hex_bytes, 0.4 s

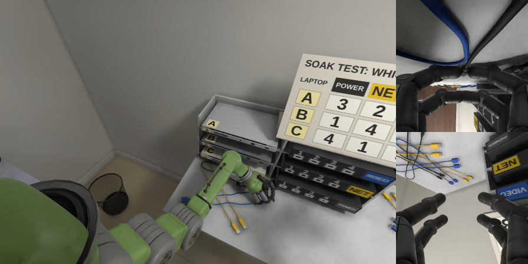R 583 417 175, 58 74 36, -53 0 85, 45, tips 18 -30 146, 18 31 146, -18 31 146, -18 -31 147. L 317 708 372, 72 62 -30, 39 -1 92, 6, tips 18 14 128, 18 -8 128, -18 -5 126, -18 7 126. Base. Head 25 41. Camera 1523, 0 66 75, 100 0 0

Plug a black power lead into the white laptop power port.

800800800800800800A5480080080080080080080080080080080080080880A7F3800800800FFF8007D97F68008297EC8008177FC8007D57F2800800800800800
